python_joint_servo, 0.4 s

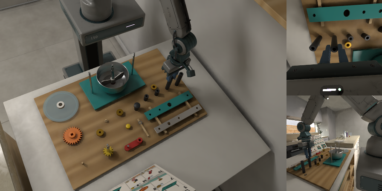R joints -16 36 1 107 0 38 13, 536 140 118, 0 0 -100, 6 -100 0, 19. Torso joints 579. Base. Camera 927 -333 954, -38 33 -87, 50 86 11
arm.servo_j([-0.276, 0.625, 0.010, 1.860, -0.002, 0.659, 0.230])
arm.gripper.move(0.019)
torso.move(0.579)
base.move(0.000, 0.000, 0.000)

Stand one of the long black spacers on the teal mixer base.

arm.servo_j([-0.278, 0.495, 0.010, 1.819, -0.003, 0.830, 0.232])
arm.gripper.move(0.000)
